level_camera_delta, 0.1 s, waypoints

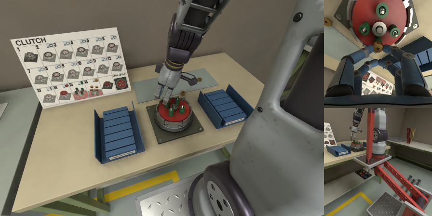R 4 392 401, -21 97 8, -33 0 -94, 18, tips 18 -16 147, 18 18 147, -18 6 142, -18 -5 142. Base. Head -19 49. Camera 1374, 0 76 65, 100 0 0

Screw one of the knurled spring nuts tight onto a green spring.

R504501506500558500486t500516493i500474488m500488494r500512494 B500500500 E498500
